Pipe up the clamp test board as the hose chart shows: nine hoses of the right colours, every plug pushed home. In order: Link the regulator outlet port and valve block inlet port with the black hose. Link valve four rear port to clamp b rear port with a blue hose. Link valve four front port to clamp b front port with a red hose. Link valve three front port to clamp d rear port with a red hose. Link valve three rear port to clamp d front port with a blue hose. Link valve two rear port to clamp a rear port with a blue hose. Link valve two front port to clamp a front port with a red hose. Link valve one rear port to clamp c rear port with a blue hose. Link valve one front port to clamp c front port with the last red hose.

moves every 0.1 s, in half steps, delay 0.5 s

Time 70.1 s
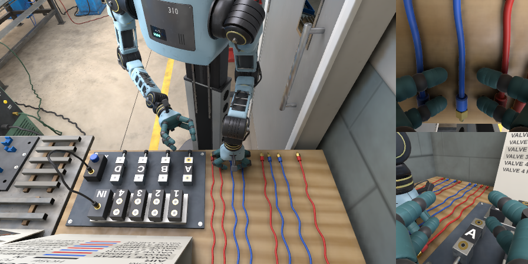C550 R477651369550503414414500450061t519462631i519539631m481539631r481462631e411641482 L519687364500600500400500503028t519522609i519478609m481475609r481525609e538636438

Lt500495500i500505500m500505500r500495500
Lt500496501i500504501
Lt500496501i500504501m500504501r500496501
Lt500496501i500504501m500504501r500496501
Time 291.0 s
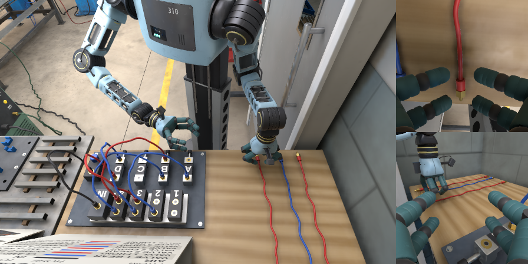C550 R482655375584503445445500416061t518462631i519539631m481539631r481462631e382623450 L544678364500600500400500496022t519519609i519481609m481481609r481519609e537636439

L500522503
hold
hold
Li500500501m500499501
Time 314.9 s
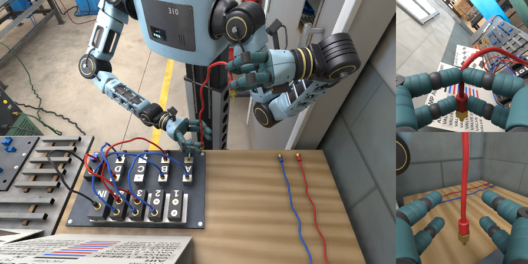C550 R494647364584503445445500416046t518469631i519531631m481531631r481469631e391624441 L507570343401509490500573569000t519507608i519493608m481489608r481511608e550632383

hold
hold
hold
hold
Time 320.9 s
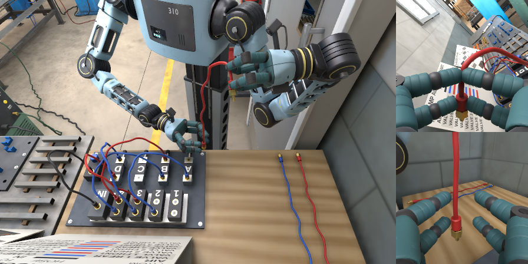C550 R493647363584503445445500416026t518480631i519522631m481522631r481477631e390623440 L507570343401509490500573569000t519507608i519493608m481489608r481511608e550632383

Rt500506500i500495500m500499500r500503500
Rt500506500i500495500r500500499
Rt500507499i500494499r500500499
Rt500504498i500492499
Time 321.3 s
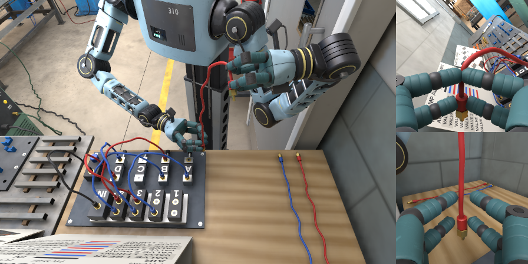C550 R493647363584503445445500416012t518488632i519516631m481514631r481483631e390623440 L507570343401509490500573569000t519506608i519493608m481489608r481511608e550632383

Rt501507497i500492497m500493498r500506499
Rt501512494i500484493m500485494r500514495
Rt501517491i500479489m500479490r500520491
Rt501517491i500477489m500479490r500520491
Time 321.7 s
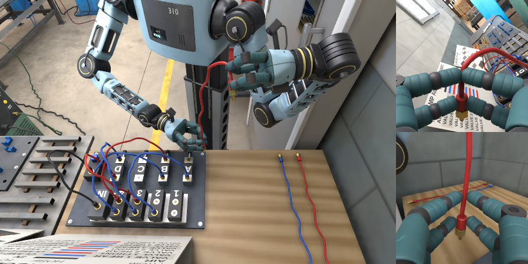C550 R493647363584503445445500416004t518493632i519513632m481513632r481485632e390623440 L507570343401510490500573569000t519506608i519493608m481489608r481511608e550632383

Ri500478489m500479489
hold
hold
hold
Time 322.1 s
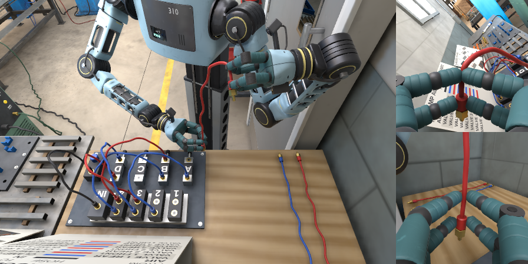C550 R493647363584503445445500416003t518493633i519513633m481512632r481486631e390623440 L507570343401509490500573569000t519507608i519493608m481489608r481511608e550632383

hold
hold
hold
hold
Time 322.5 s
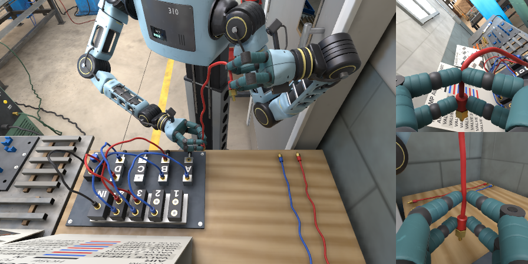C550 R493647363584503445445500416002t518494632i519512632m481511631r481488631e390623440 L507570343401509490500573569000t519507608i519493608m481489608r481511608e550632383

hold
hold
hold
hold
hold
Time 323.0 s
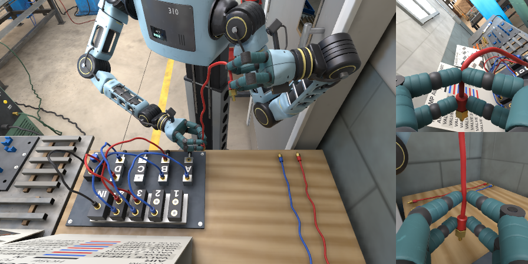C550 R493647363584503445445500416002t518494632i519512632m481511631r481488631e390623440 L507570343401509490500573569000t519507608i519493608m481489608r481511608e550632383

hold
hold
hold
hold
hold
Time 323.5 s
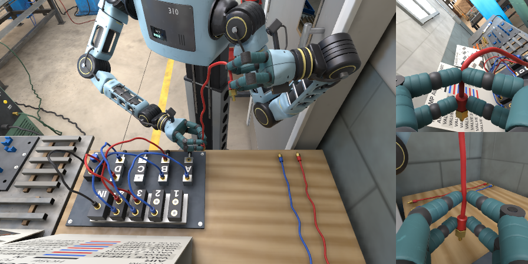C550 R493647363584503445445500416002t518494632i519512632m481511631r481488631e390623440 L507570343401509490500573569000t519507608i519493608m481489608r481511608e550632383

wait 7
R490504510496502495500 L493516490504508501500
R480512518493504490500 L484538474507514500500m500512492
R467520526489506485500 L476560458510520500500e511502515
R462524529487508481500 L468576448513524499500e516498512
R457526533486510478500 L463592442517526497500
R457528536483514478500 L458604438520526497500
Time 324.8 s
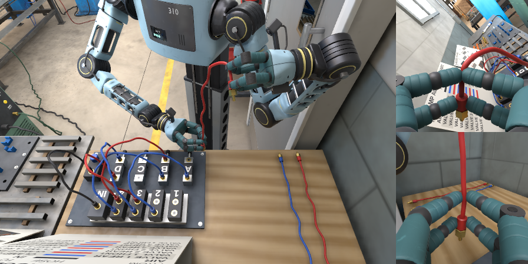C550 R493647363584503445445500416002t518494632i519512632m481511631r481488631e390623440 L507570343401509491500573569000t519507608i519493608m481488608r481511608e550632383

R455530537483516478500 L452614439522524496500
R457530536484520481500 L448618441523522495500e505488482
R460526533486522485500 L445620446526516494500e504488481
R466522530488526489500 L441624451529510491500
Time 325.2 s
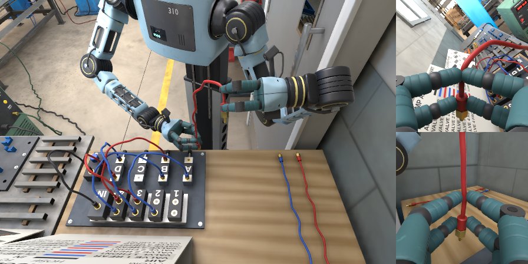C550 R487650367581492442442500418002t518494632i519512632m481511631r481488631e389626445 L503580336401509504509568573000t519507608i519493608m481488608r481511608e551632384

R473518525489528495500 L437626461530502492500
R478514521492532497500 L433626470533496491500
R485510514498536503500 L429624479535488493500
R493506507503538507500 L426620490536480494500
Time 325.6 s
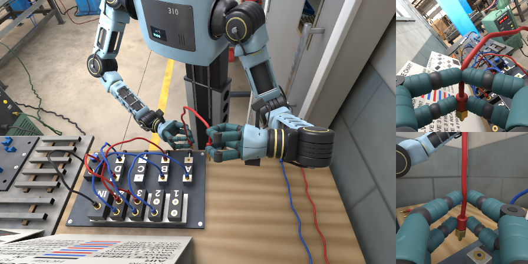C550 R480655373573477436434500425002t518494632i519512632m481511631r481488631e391631454 L494599325403509520522558578000t519507608i519493608m481488608r481511608e550632382

R501502498509540511500 L424614503535472495500
R507498493512540514500 L425606513536466498500
R515494486517538514500 L427594520534464500500
R518494481520534514500 L432580523530462502500
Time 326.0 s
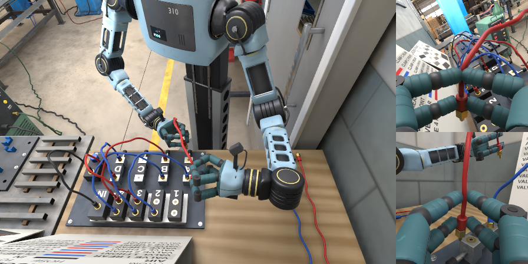C550 R475658376561471426423498437002t518494632i519512632m481511631r481488631e395635464 L484621318403508524526542587000t519507608i519493608m481488608r481511608e547632379

R519494477521530512500 L438564525525464503500
R520494475519526511500 L443550526522466503500
R520496472517522510500 L446538521517472504500
R518498471514516508500 L448530517514476505500
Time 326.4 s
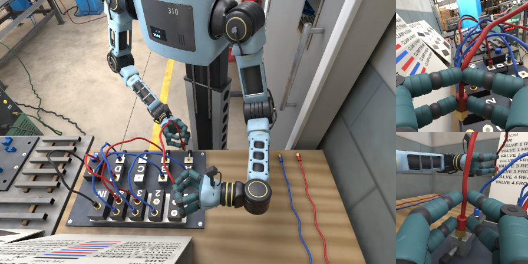C550 R475659375544479413410495456002t518494632i519512632m481511631r481487631e403639475 L471640318401506511512521597000t519507608i519493608m481488608r481511608e541636386

R514502473512512504500 L454520509508484503500
R511504478 L461512507506490502500
R505502486504504501500 L475506504503494500500
R502500494 L488502504
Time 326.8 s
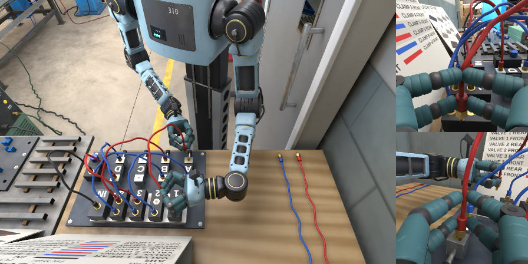C550 R478658370529492405405492471002t518494632i519512632m481511631r481487631e419642484 L460651321400503492492506599000t519507608i519493608m481488609r481511608e534641398

hold
Rm500479490
hold
hold
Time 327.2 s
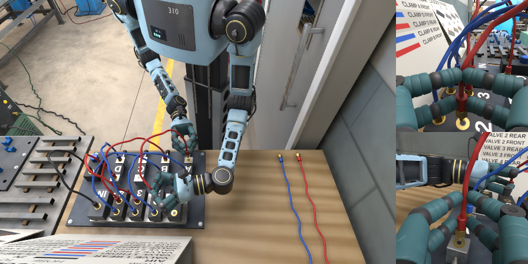C550 R480659366523499403403492477002t518494632i519512632m481511631r481487631e432641485 L453655322401502483483501599000t519507608i519493608m481488609r481511608e529643404

hold
hold
hold
hold
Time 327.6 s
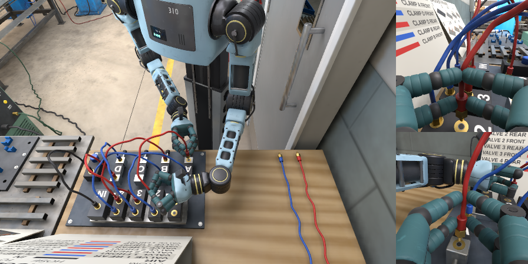C550 R480659365523499403403492477002t518494632i519512632m481511631r481487631e434641485 L452655322402502482482501598000t519507608i519493608m481488609r481511608e528643405

hold
hold
hold
hold
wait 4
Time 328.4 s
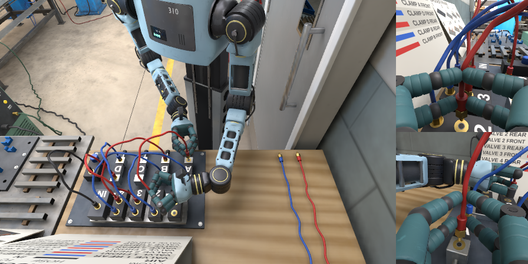C550 R480659365523499403403492477002t518494632i519512632m481511631r481487631e434641485 L452655322402502482482501598000t519507608i519493608m481488609r481511608e528643405

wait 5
R502504501
R503510500502500501500
R501512498
R500510500
R499508502
R500506503
R500508503
R500508503
hold
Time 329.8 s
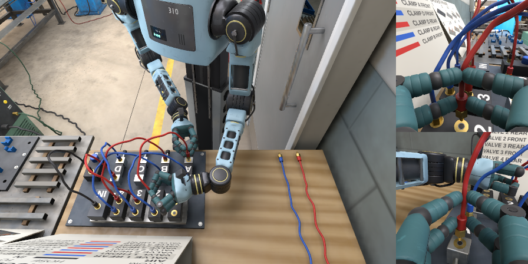C550 R480660365523500403403491477002t518494632i519512632m481511631r481487631e434641484 L452655322402502482482501598000t519507608i519493608m481488609r481511608e528643405

hold
hold
L502502501t500493495i500509493m500511492r500490493
L504504501t500495496i500507495m500509494r500492495
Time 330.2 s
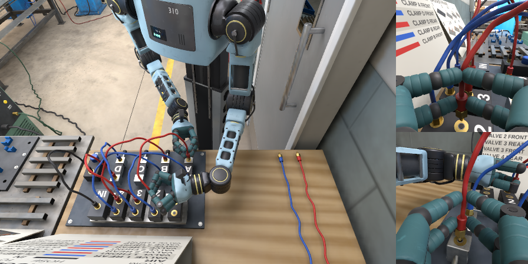C550 R480662365523500403403491477002t518494632i519512632m481511631r481487631e434642483 L452655322402502482482501598000t519507608i519493608m481488609r481511608e528643405

L504506501498500499500t500496497i500506496m500507495r500493496
L503506502t500496498i500505497m500506496r500494497
L500506503t500497498i500504497r500495497
L500506503i500503498m500505497r500495498
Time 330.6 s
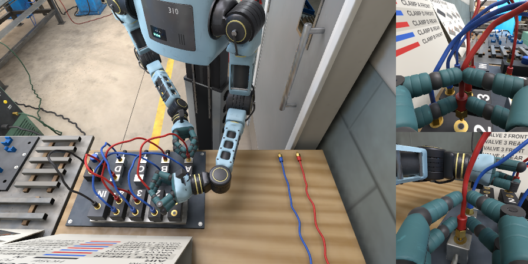C550 R480662365523500403403491477002t518494632i519512632m481511631r481488631e433642483 L452655322402502482482501598000t519507608i519493608m481488609r481511608e528643405

L499506502t500497498r500496498
L500508500
L500508500m500504497
L500508503t500498498i500502498
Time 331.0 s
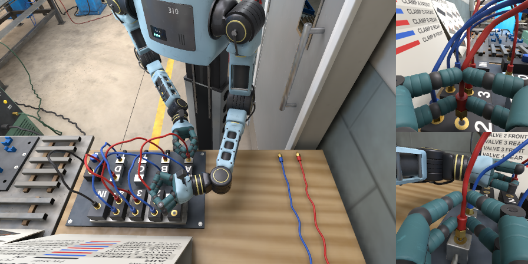C550 R480662365523500403403491477002t518494632i519512632m481511631r481488631e433642483 L453656322402503482482501598000t519507609i519493608m481488609r481511608e528643405

L500504503r500496498
hold
Lm500504498
R499502502 Li500503499
